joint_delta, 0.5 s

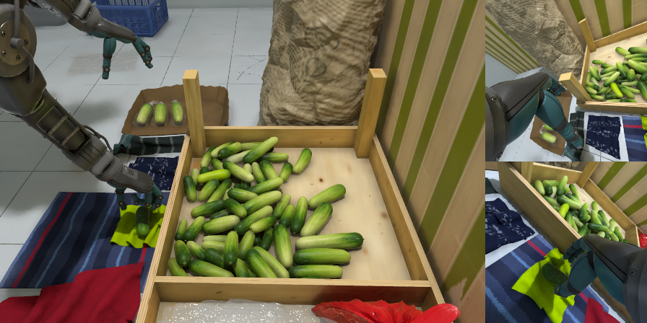R joints -34 17 -38 66 -71 -36 122, 48 -210 78, -12 4 -99, 93 -35 -13, 60, tips 15 9 125, 24 84 126, 7 84 126, -10 40 66. L joints -25 18 -67 116 -51 -76 71, 148 -19 361, 0 0 -100, -100 0 0, 96, tips 15 12 123, 21 -106 124, 4 -106 125, -13 -107 122. Torso joints 5. Base. Camera -94 -967 790, 41 66 -63, 84 -54 -3

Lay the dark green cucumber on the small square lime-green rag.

R373583524765620428345501t500500500i500500500m500501500r500500500 L500500500499500500501500 B500500500
